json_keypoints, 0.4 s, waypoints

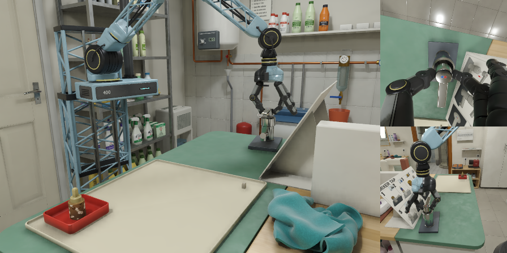R 741 372 1007, 3 1 -100, 92 40 3, 31, tips 0 -28 175, 30 98 175, 0 26 178, -30 102 174. Camera 1378 -644 1216, -72 65 -23, 68 74 -2
{"arm": {"points": [737.2, 370.0, 1127.0, 717.3, 361.3, 1006.2, 763.8, 381.7, 1007.8], "thumb": [0.0, -28.2, 175.0], "index": [30.3, 98.1, 175.5], "middle": [0.0, 26.0, 177.6], "ring": [-30.3, 101.7, 174.1]}}

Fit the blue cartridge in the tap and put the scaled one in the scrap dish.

{"arm": {"points": [736.2, 370.0, 1120.3, 722.6, 364.2, 999.8, 755.8, 378.7, 1000.8], "thumb": [0.0, -8.2, 168.0], "index": [30.3, 98.0, 175.5], "middle": [0.0, -5.0, 164.6], "ring": [-30.3, 106.7, 171.1]}}
